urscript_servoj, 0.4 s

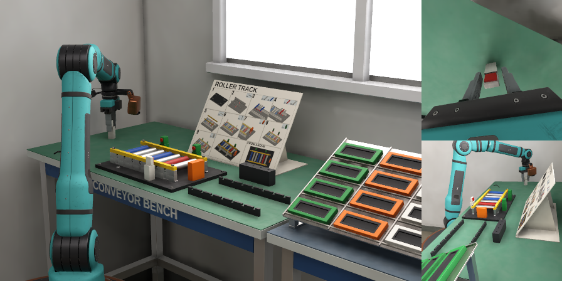R joints -60 12 94 0 73 99, 422 614 868, 0 0 -100, 63 78 0, 43. Base. Camera -496 -1936 1508, 46 85 -25, 88 -48 -1
servoj([-1.0386, 0.2163, 1.6489, -0.0002, 1.2743, 1.7226])
rq_move(155)
set_base([0.000, 0.000, 0.0000])

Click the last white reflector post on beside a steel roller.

servoj([-1.0383, 0.2116, 1.6448, 0.0004, 1.2851, 1.7133])
rq_move(255)
set_base([0.000, 0.000, 0.0001])
